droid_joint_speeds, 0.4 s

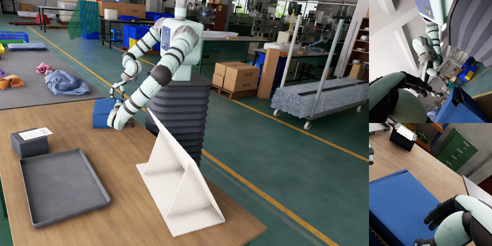R joints 44 17 -75 107 47 -113 130, 344 46 925, -4 11 -99, 100 -3 -5, 26, tips 13 20 105, 18 59 106, 4 58 106. L joints 42 55 -89 65 -22 91 6, 356 215 910, 1 -77 -64, 14 64 -76, 73, tips 12 3 105, 17 -83 106, 3 -82 105. Torso joints 381. Base. Camera 479 1553 1462, -32 -86 -40, -95 30 10

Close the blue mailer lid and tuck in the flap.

[-0.14, 0.70, -0.11, 0.56, -0.44, 0.64, -0.14, 0.76, 0.000, 0.006, -0.002, 0.000, -0.012, -0.003, 0.000, -0.008, -0.003, -0.01, 0.13, 0.04, 0.36, 0.11, -0.51, 0.03, 0.07, 0.000, 0.000, 0.000, 0.000, 0.000, 0.000, 0.000, 0.000, 0.000, 0.001, 0.000, 0.000, 0.000]
